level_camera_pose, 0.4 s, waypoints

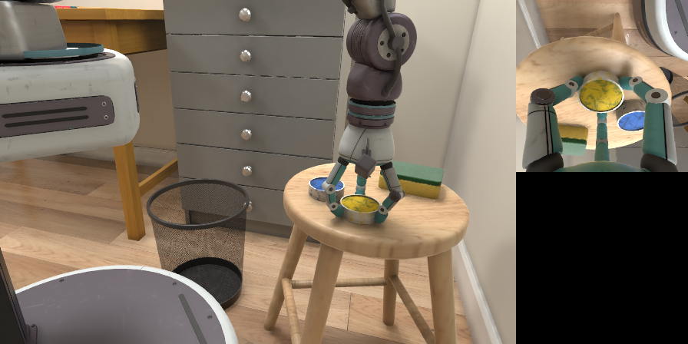R 148 255 467, 0 100 0, -69 0 73, 51, tips 0 -33 123, 27 15 122, -29 17 123. Camera 719, 0 39 92, 100 0 0
R537564367500600500431500573051t500500500i500500500m500500500

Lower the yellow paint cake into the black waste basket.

R537556367500600500431500573036t500519494i479488491m523486490
